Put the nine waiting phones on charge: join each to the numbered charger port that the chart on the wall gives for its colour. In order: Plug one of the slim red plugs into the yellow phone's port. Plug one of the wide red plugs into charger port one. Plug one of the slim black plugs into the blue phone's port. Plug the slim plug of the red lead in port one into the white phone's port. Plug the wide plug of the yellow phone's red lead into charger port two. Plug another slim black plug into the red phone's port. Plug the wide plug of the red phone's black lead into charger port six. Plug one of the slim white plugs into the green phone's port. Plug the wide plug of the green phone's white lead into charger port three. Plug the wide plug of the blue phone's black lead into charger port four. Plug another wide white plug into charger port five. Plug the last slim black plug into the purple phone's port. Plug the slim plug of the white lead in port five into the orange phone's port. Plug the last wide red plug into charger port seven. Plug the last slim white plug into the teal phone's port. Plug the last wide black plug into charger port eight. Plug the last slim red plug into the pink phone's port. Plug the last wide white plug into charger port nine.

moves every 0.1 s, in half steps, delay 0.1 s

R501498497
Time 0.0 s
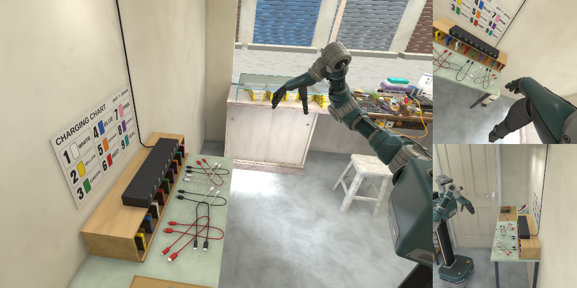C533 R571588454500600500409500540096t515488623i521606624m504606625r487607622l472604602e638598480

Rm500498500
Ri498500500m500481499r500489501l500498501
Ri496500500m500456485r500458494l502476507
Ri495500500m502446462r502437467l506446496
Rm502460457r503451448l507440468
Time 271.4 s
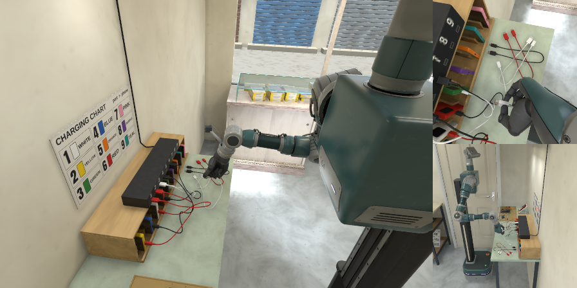C533 R491658433444562444512572568000t517536606i519555609m507545562r490542556l478542551e598613425

R464480493441502503500
R463482491441502503500
R460482491443502505500
R454484490443502505500
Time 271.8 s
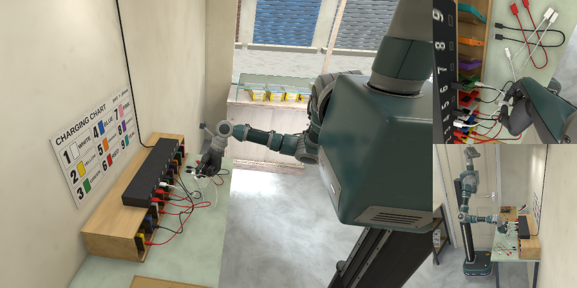C533 R484653431442533425511594533000t517536606i519555609m507545562r490542556l478542551e588615427

R447486491447500504500
R438486493461500503500
R432488495480500501500
R442494498493502501500
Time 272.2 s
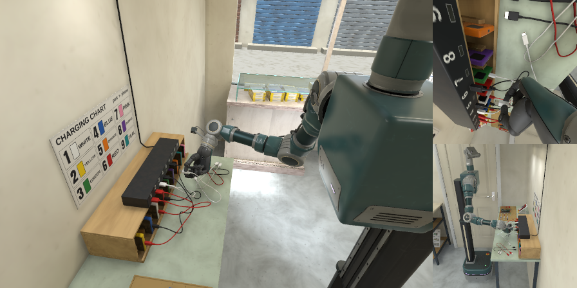C533 R472649430441506419508600501000t517536606i519555609m507545562r490542556l478542551e573617427

R457498501
R478500502
hold
hold
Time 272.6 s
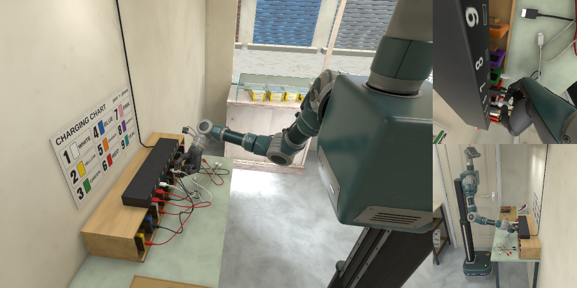C533 R464649430441504420508600499000t517536606i519555609m507545562r490542556l478542551e564616427

R502500496
hold
hold
hold
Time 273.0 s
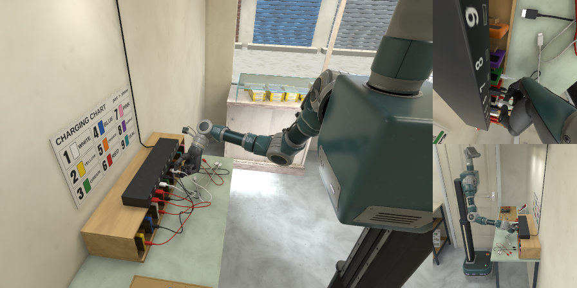C533 R464649430441504420508600499000t517536606i519555609m507545562r490542556l478542551e564616427

R503498495
hold
hold
hold
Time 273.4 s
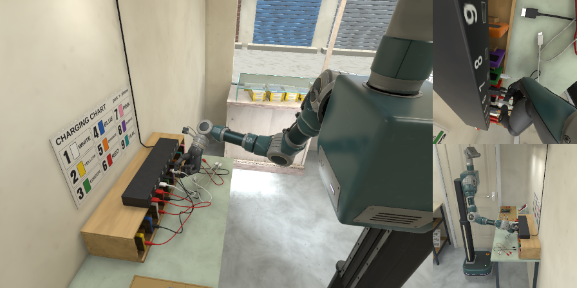C533 R464649430441505420508600499000t517536606i519555609m507545562r490542556l478542551e564616427

R494502499499496498500t502515491i503484489r500501500
R487502500499492496500t502516491
R483500501
R486498501500498497500i503484489
